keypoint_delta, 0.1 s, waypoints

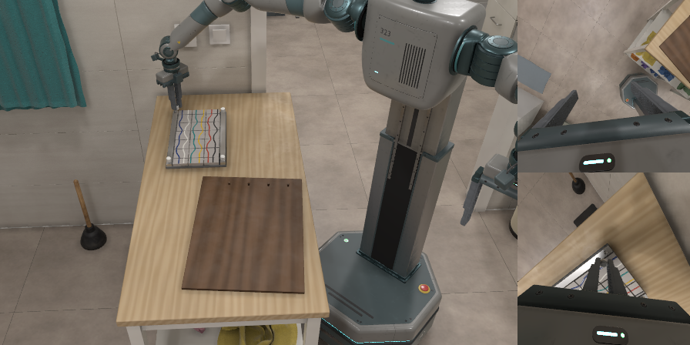R -341 1191 1822, 1 100 -1, 69 1 72, 17. L 481 784 724, 0 100 0, -73 0 68, 128. Base. Camera 1262, 0 65 76, 100 0 0

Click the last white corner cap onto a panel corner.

R486511511504500511492499498 L500500500 B500500500
